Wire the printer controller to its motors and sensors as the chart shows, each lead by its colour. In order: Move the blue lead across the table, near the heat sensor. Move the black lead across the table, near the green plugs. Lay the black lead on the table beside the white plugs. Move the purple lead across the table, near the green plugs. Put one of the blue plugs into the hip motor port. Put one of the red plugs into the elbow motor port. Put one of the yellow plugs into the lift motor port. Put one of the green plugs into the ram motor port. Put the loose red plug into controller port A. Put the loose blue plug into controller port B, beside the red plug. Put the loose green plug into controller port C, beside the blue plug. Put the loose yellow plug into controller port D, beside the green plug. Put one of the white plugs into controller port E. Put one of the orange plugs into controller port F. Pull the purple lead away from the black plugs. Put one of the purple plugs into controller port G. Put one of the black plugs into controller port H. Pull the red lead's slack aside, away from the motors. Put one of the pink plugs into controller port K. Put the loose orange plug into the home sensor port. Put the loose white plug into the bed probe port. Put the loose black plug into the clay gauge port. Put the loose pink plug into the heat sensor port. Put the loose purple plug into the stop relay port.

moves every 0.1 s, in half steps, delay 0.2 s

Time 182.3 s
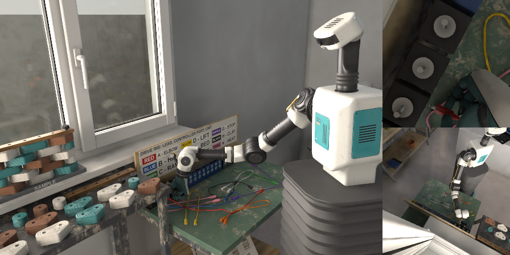C518 R464690567432563462544576547001t515535605i518557608m506545562r490543556l478542551e564634572

Rt502508496
Rt502510495i502489493
Rt503512494i503486492
Rt503514492i503484490
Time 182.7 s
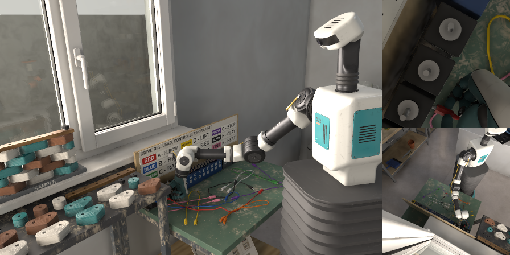C518 R463690568432563462544576547001t515535605i519557608m506545562r490543556l478542551e564634572

R496494502496504496500t504516491i504483488
R492492504491510491500t504519489i504481486
R487492509491512489500t504521487i504479484
R487492511493512490500
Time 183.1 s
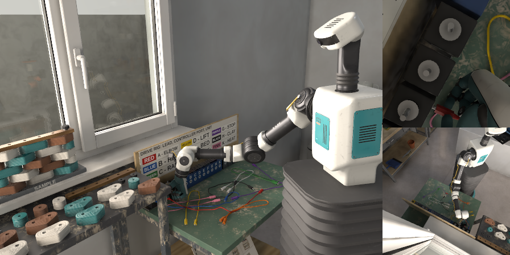C518 R463690568432563462546576545001t515535605i519556608m506545562r490543556l478542551e562632571

R485492511494510492500
R485490513494508494500t507520488
R485490513
hold
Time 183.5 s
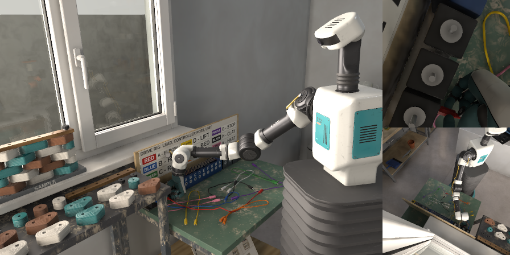C518 R461690569434566464555575537000t512537605i519557608m506545562r490543556l478542551e557628570

R494494504504498504500
R500494502509492509500
R504496498511488511500
R508496496511486511500
